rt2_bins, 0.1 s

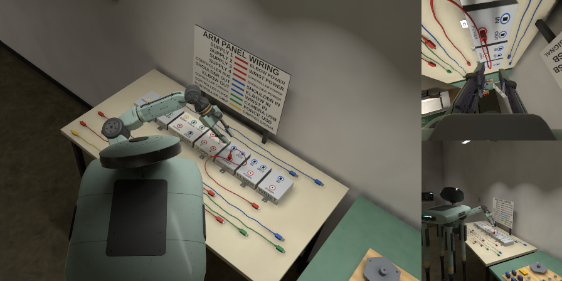R 549 -329 194, -32 -62 -71, 71 -66 26, 28. Base. Camera -716 -119 1586, 66 -7 -74, -5 -100 6

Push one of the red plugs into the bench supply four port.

0 111 118 135 122 105 127 195 128 128 128
